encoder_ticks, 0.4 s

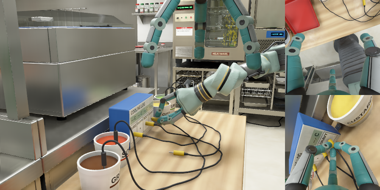R joints 69 59 -84 107 41 -69 -84, 635 -361 50, 81 -13 -58, -57 9 -82, 7, tips 0 -10 147, 9 8 147, -10 8 147. L joints 119 14 -97 75 -104 119 -69, 517 44 289, 0 0 -100, 0 -100 0, 142, tips 0 82 147, 71 -41 147, -71 -41 147. Torso joints 306. Camera 514 453 328, 21 -95 -24, -98 -22 -1
2829,2721,1095,3267,2517,1263,1096,7,0,-10,147,9,8,147,-10,8,147,3397,2203,941,2904,868,3406,1262,142,0,82,147,71,-41,147,-71,-41,147,306

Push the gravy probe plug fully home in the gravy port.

2833,2711,1096,3243,2515,1277,1084,0,0,-11,147,7,3,146,-7,2,145,3396,2201,940,2900,868,3407,1259,142,0,82,147,71,-41,147,-71,-41,147,306
